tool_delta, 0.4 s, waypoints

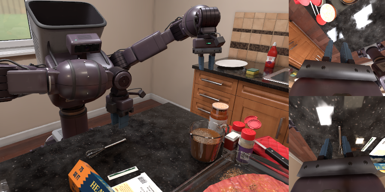R -86 397 711, -1 100 0, 74 1 -67, 30. L 236 199 795, 6 99 -11, -100 7 4, 24. Camera 1397, 1 38 93, 100 -2 0

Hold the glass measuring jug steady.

R508515521499501512500 L545478543499499415500
